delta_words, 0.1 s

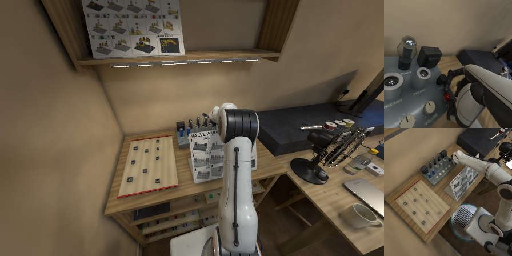R 231 668 781, 0 100 0, 70 0 72, 0, tips 9 52 154, 39 81 156, 9 63 99, -14 58 88, -30 58 80. Base. Camera 1545, 0 61 79, 100 0 0

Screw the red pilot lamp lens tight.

R left 2 away 1 tipaway 0t506502499i496498498m500500500r500500500l500500500 B500500500
